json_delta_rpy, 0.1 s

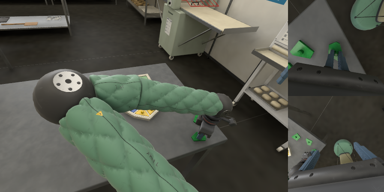R 638 68 307, 0 0 -100, 0 -100 0, 110. L 502 330 21, 0 0 -100, -99 16 0, 13. Base. Camera 58 520 615, 70 15 -69, 28 -96 8

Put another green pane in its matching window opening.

{"left": {"position": {"x": 0.0, "y": 0.1, "z": 2.0}, "rotation": {"roll": -0.1, "pitch": 0.1, "yaw": 0.1}, "grip": 0.08}}
